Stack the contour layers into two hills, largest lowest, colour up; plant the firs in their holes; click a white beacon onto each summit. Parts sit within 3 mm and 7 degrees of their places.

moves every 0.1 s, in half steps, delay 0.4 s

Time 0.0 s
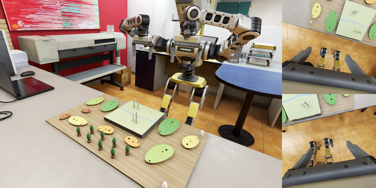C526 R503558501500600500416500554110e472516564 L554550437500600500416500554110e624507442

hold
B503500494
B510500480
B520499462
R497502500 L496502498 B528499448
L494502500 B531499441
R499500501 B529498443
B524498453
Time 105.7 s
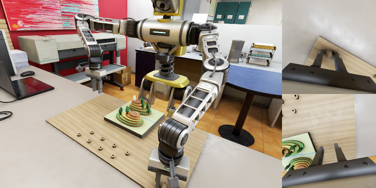C526 R443595444500600500417500556035e414511503 L523624329500600500405500530034e566542380

hold
hold
hold
L501486502
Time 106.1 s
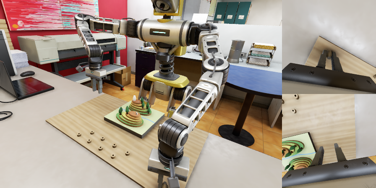C526 R443595444500600500417500556035e414511503 L523624329500600500405500530017e566542381

L499468506
L492450527
L484440555
L476444582
L470456601
L466464609
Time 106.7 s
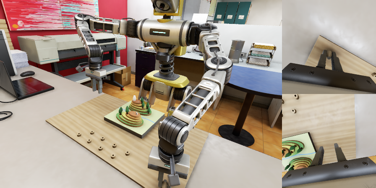C526 R443595444500600500417500556035e414511503 L523621330500600500405500530017e568540379

L465466612
L464470613
L464476613
L465482614e474494498
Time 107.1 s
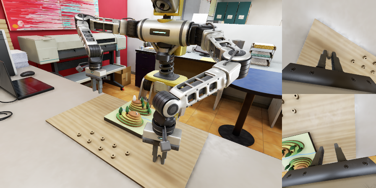C526 R443595444500600500417500556035e414511503 L518609346500600499405500530017e580533377

L465488614
L465492614
L464494610
L469498596
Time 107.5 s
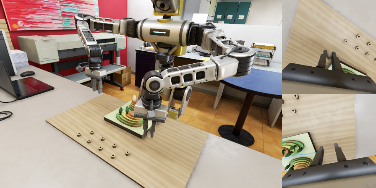C526 R443595444500600500417500556035e414511503 L509602373500600499404500530017e579530376

L476498578
L485498552
L490500531
L496500515
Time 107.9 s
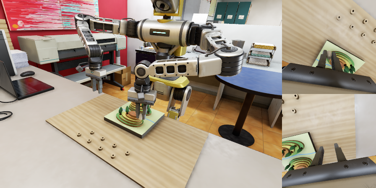C526 R443595444500600500417500556035e414511503 L501601398500600500405500530017e568532377

hold
hold
hold
hold
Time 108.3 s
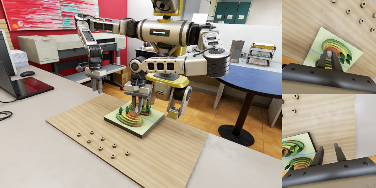C526 R443595444500600500417500556035e414511503 L498600408500600500405500530017e563533378

L499502498
L499506498
L500510500
L501510502
L501510502
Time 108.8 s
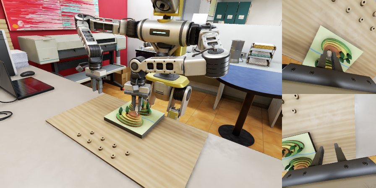C526 R443595444500600500417500556035e414511503 L498600408500600500405500530017e563533378

L500510500
L500510500
L500510500
L500510500
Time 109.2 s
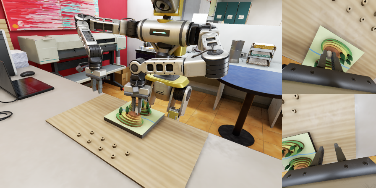C526 R443595444500600500417500556035e414511503 L498602408500600500405500530017e563534379

L500510500
L500510500
L500510500
L500514500
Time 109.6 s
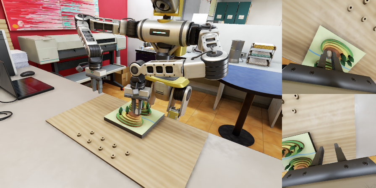C526 R443595444500600500417500556035e414511503 L498605408500600500405500530017e563535379

L500516500
hold
hold
hold
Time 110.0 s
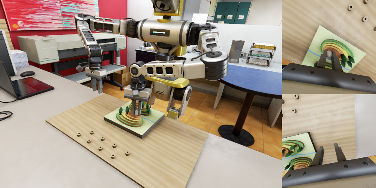C526 R443595444500600500417500556035e414511503 L498605408500600500405500530017e563536379

L500512500
L500508500
L500504500
L500500500
L499498498
L499496498
hold
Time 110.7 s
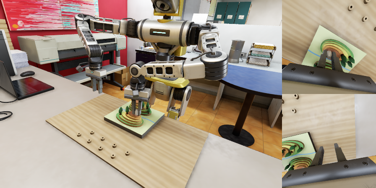C526 R443595444500600500417500556035e414511503 L498606408500600500405500530017e563536379

hold
hold
L500500500
hold
hold
hold
L500500500500500500511
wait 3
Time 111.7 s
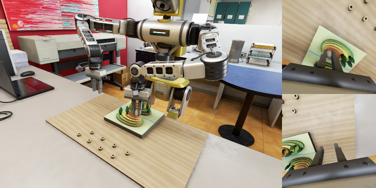C526 R443595444500600500417500556035e414511503 L498606408500600500405500530017e563536379

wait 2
L500494500
L500476500
L500450500
L502418499
L516416489500500500504
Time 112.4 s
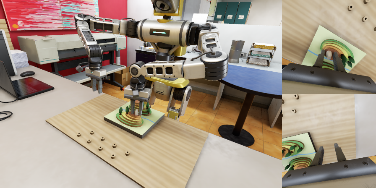C526 R443595444500600500417500556035e414511503 L498605408500600500405500530028e563536379

L553460464
L579506445500500500505
L582530446
L566530455
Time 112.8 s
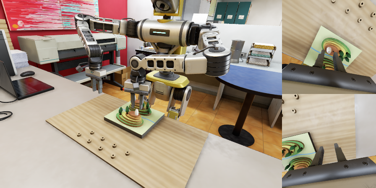C526 R443595444500600500417500556035e414511503 L498595408500600500405500530028e564531378

L543522470
L525514483
L510506493
hold
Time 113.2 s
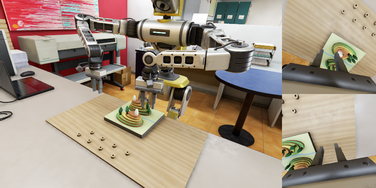C526 R443595444500600500417500556035e414511503 L513592398499600500404499530037e581528376

hold
hold
hold
hold
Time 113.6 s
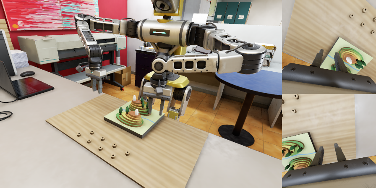C526 R443595444500600500417500556035e414511503 L519595394499600500405499530037e588529376

hold
hold
hold
hold
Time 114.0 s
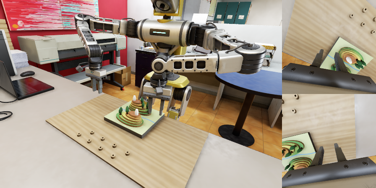C526 R443595444500600500417500556035e414511503 L519595394499600500405499530037e588529376

hold
hold
hold
hold
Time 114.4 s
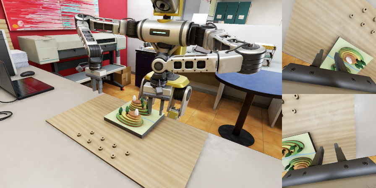C526 R443595444500600500417500556035e414511503 L519595394499600500404499530037e588529376

done
